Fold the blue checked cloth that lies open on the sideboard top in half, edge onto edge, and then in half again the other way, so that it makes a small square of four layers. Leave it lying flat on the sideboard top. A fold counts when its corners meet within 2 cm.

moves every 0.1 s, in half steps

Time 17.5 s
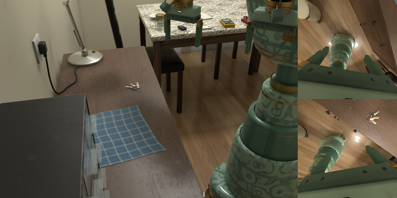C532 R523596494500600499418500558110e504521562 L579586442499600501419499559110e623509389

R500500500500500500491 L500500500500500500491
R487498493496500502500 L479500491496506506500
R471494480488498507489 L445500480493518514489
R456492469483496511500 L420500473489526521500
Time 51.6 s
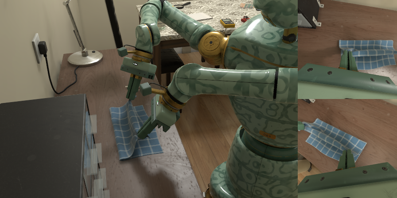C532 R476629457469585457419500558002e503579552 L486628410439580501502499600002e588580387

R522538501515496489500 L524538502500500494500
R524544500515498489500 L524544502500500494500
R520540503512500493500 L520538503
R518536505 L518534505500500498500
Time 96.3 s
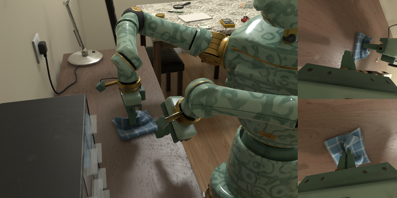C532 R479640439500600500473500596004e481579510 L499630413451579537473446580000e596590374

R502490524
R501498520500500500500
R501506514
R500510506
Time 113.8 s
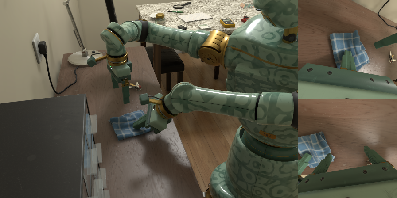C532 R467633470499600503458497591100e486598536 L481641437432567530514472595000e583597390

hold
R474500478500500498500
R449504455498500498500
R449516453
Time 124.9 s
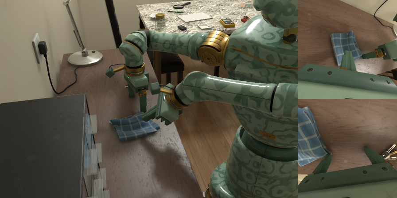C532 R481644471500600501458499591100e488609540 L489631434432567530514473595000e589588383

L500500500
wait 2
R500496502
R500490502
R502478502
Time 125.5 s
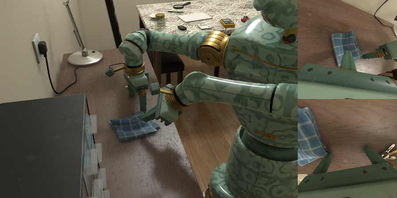C532 R481643471500600501458499591100e488608540 L489631434432567530514473595000e589589383

R504464502
R502456506
R499458510
R499474508
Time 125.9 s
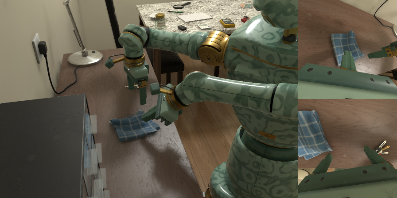C532 R481635472500600501458499591100e487605539 L489631434432567530514473595000e589589383

R500490504
hold
hold
R471498484 L484502497506494502500
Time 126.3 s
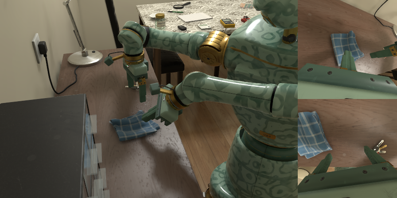C532 R481634472500600501458499591100e487605539 L489631434432567530514473595000e589589383

R442498466 L465504492510488503500
R427496459500498502500 L459506491512486503500
R427496459500498502500 L459506493512486505500
R433500460 L462508495510486505500
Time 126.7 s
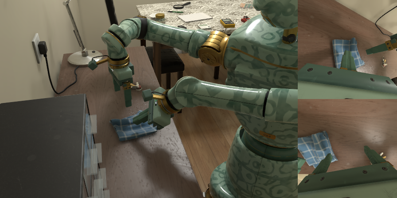C532 R467633464500600502458498591100e484591532 L481633432428563529506465593000e586593386

R441508464 L464514494508488505500
R458522475 L470522498506492504500
R479530485 L480530499
R493522492 L490520501
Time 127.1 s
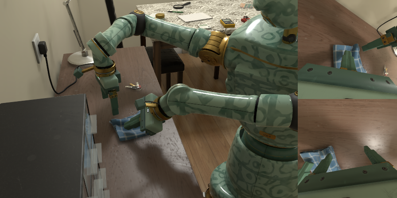C532 R458637459500600502458498591100e483586526 L474638431425561527501460592000e582599391

hold
hold
hold
R500500500 L500500500
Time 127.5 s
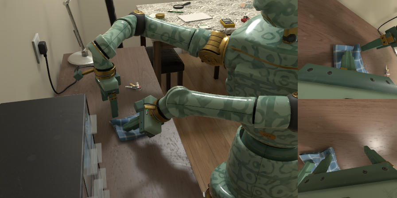C532 R458638458499600502458498591100e483586525 L473638431425560527501460592000e582600391

R502506498 L502504502
R502514496 L502508502
R502518498 L500510500
R502516500 L500510500
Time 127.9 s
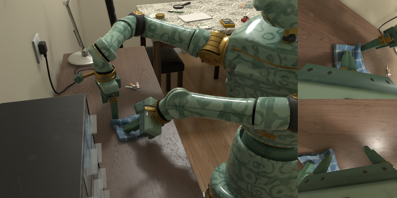C532 R458641457499600502458498591100e482587525 L473640431425560527501460592000e582601391

R502512502 L502506502
R502510500 L502506502
R500508500
hold
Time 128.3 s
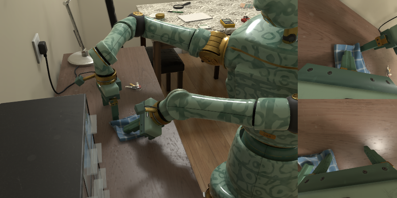C532 R458643457499600502458498591100e482588525 L473640431425560527502460592000e582601391

R500504502 L500504500
hold
L504504498
L506502494
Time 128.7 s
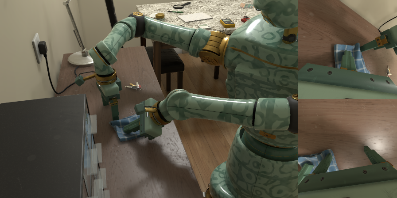C532 R458643457499600501458499591100e482588525 L473640431425560527502460592000e582601391

L505502492
L505504490
L507504489
L507502487
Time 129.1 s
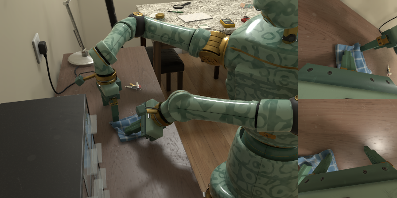C532 R458643457499600501458499591100e482588525 L475640430425560527502460592000e583601389

L507502489
L506502494
hold
hold
hold
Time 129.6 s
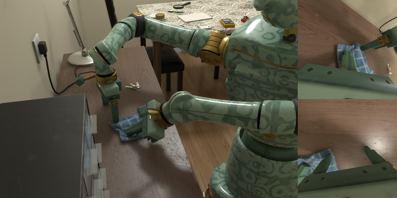C532 R458643457499600501458499591100e482588525 L475640428425560527502460592000e584601388

L502504494
R500504502 L501504490
L503504488
L503504488
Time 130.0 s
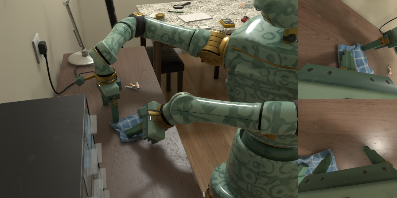C532 R458643457499600501458499591100e482588525 L476640427425560527502460592000e584601387

hold
hold
hold
R504478506498498498496
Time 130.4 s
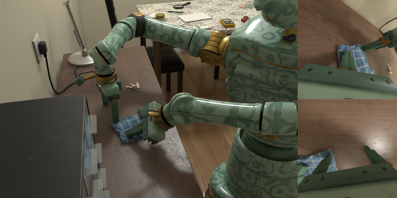C532 R459643457500600501457499590100e482588525 L476640427425560528502460592000e585601387

R513454509494498496485
R528456506485496491500
R542476503477496485488
R548488501473494484500
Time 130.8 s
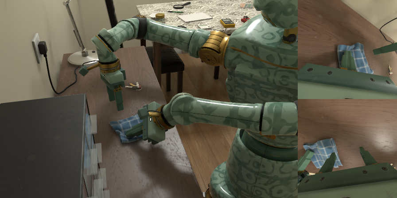C532 R465635459507599487455515588073e484593532 L476640426425560527502460592000e585601386

R550492501473494484489
R550492501473494484500
R550494499471494484488
R550496499471494484500
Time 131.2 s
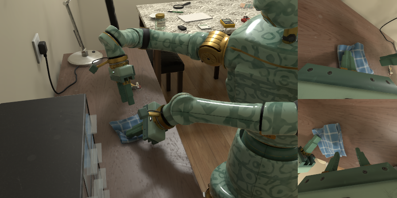C532 R476634458519593467454538581050e488607539 L476640426425560527502460592000e585601386

R548498497473496484496
R539508485479496487500
R528518476487496493500
R515516483494498496500
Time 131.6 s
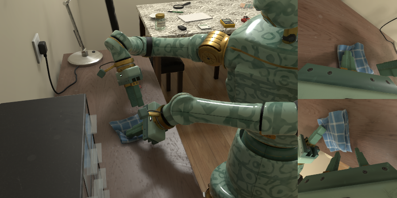C532 R483636455527586456455551573046e491618542 L476640426425560527502460592000e585601386

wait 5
R500500500
hold
hold
R500500500
R502500498
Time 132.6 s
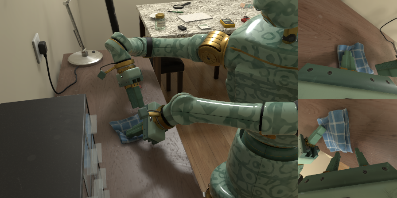C532 R483637455527585456456552573046e491619542 L476640426425560527502460592000e585601386

R513500489
R525500478
R524500472
R516500471
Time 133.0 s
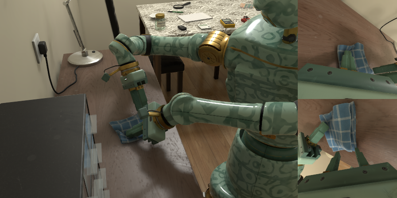C532 R488637450527586456456552573046e490615541 L476640426425560527502460592000e585601387

R508500475
R507500482
R503500486
R503498490
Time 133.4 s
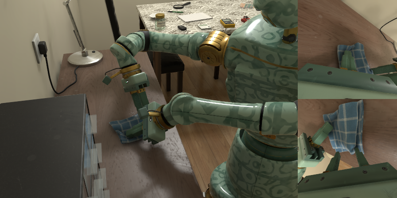C532 R489637446527586456456552573046e488610539 L476640426425560527502460592000e585601387

hold
hold
hold
R500504500
R500510500
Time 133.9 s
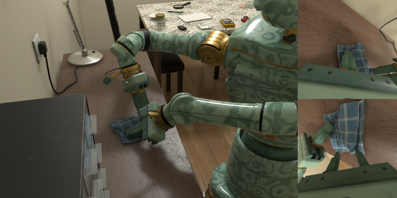C532 R489637446527585456456552573046e488609539 L476640426425560527502460592000e585601386

R500514500
R500514500
R502512500
R502510500
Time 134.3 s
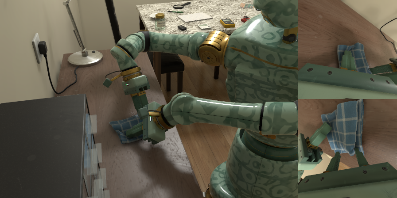C532 R489640446527585455456552573046e488610540 L476640426425560527502460592000e585601387

hold
R502506500
hold
R502504504500500498500
R502504506
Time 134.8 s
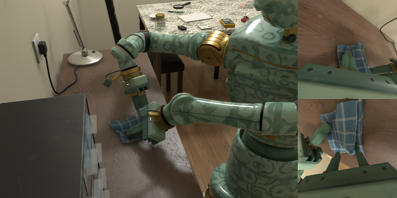C532 R489640446527585456456552573045e488611540 L476640426425560527502460592000e585601386

R501504508
R501504510
R501504510
R503504508
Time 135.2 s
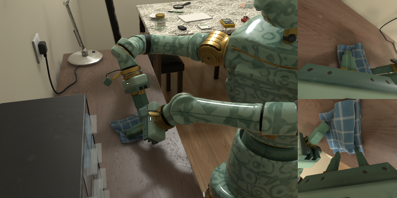C532 R489639448527585455456552573045e489613540 L476640426425560527502460592000e585601387

L500504498
hold
hold
hold
R500500502 L502496498
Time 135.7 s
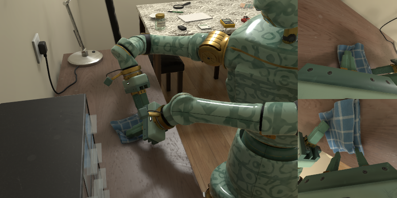C532 R489639448527585455456552573045e489614541 L476640426425560527502460592000e585601387

R500496502 L502488500
R498492506 L508472501
R497486510 L521462509
R497484514 L542468523494508498500
